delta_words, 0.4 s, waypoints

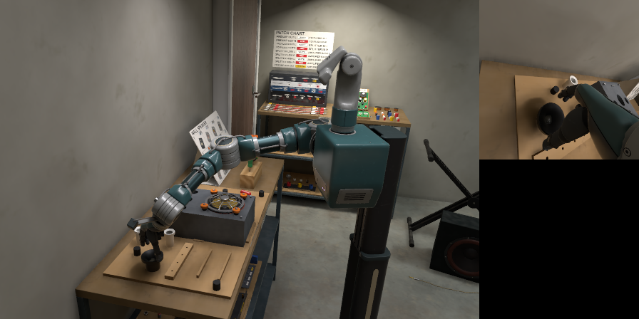R -267 752 1066, 0 100 0, -59 0 80, 90, tips 15 -6 125, 23 99 125, 6 100 125, -10 40 66, -21 39 60. Base. Camera 836, 1 37 93, 100 -2 0

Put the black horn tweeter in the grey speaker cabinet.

R down 20 close 1t500501500i500500500m500500500r500500499l499500501 B500500500
